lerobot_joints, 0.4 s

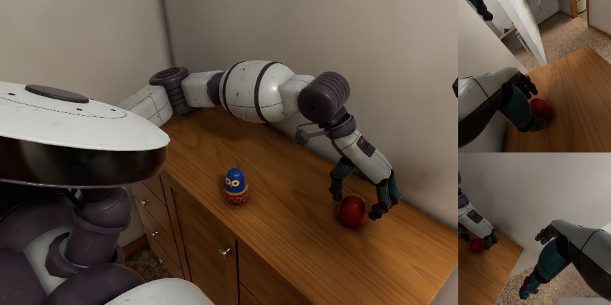R joints 39 113 25 122 -79 71 -138, 587 -369 264, 0 0 -100, 100 0 0, 119, tips 21 -13 152, 30 130 154, 6 130 155. L joints 124 24 -76 108 88 -66 6, 636 -166 58, 0 0 -100, -21 98 0, 62, tips 22 -18 153, 34 -100 154, 9 -100 155. Torso joints 280. Base. Camera 104 -345 608, 52 58 -62, 72 -69 -4
{"right_j1.pos": 39.2, "right_j2.pos": 113.4, "right_j3.pos": 25.5, "right_j4.pos": 122.0, "right_j5.pos": -78.7, "right_j6.pos": 71.0, "right_j7.pos": -138.1, "right_grip.pos": 100, "right_thumb_x.pos": 21.3, "right_thumb_y.pos": -13.5, "right_thumb_z.pos": 151.9, "right_index_x.pos": 30.0, "right_index_y.pos": 129.6, "right_index_z.pos": 153.6, "right_middle_x.pos": 5.7, "right_middle_y.pos": 130.2, "right_middle_z.pos": 154.5, "left_j1.pos": 123.7, "left_j2.pos": 24.0, "left_j3.pos": -75.7, "left_j4.pos": 107.8, "left_j5.pos": 88.2, "left_j6.pos": -66.4, "left_j7.pos": 6.1, "left_grip.pos": 52, "left_thumb_x.pos": 21.8, "left_thumb_y.pos": -17.7, "left_thumb_z.pos": 153.4, "left_index_x.pos": 33.9, "left_index_y.pos": -100.0, "left_index_z.pos": 154.5, "left_middle_x.pos": 8.8, "left_middle_y.pos": -100.0, "left_middle_z.pos": 154.9, "t1.pos": 280.3, "forward.pos": 0.0, "left.pos": 0.0, "turn_left.pos": 0.0}

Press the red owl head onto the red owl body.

{"right_j1.pos": 39.2, "right_j2.pos": 113.4, "right_j3.pos": 25.5, "right_j4.pos": 122.0, "right_j5.pos": -78.7, "right_j6.pos": 71.1, "right_j7.pos": -138.1, "right_grip.pos": 100, "right_thumb_x.pos": 21.3, "right_thumb_y.pos": -13.4, "right_thumb_z.pos": 152.0, "right_index_x.pos": 30.0, "right_index_y.pos": 129.5, "right_index_z.pos": 153.6, "right_middle_x.pos": 5.7, "right_middle_y.pos": 130.2, "right_middle_z.pos": 154.5, "left_j1.pos": 122.2, "left_j2.pos": 24.4, "left_j3.pos": -76.4, "left_j4.pos": 108.4, "left_j5.pos": 86.5, "left_j6.pos": -65.5, "left_j7.pos": 6.1, "left_grip.pos": 42, "left_thumb_x.pos": 21.7, "left_thumb_y.pos": -22.6, "left_thumb_z.pos": 153.4, "left_index_x.pos": 33.9, "left_index_y.pos": -92.2, "left_index_z.pos": 154.5, "left_middle_x.pos": 8.8, "left_middle_y.pos": -90.3, "left_middle_z.pos": 154.9, "t1.pos": 280.4, "forward.pos": 0.0, "left.pos": 0.0, "turn_left.pos": 0.0}
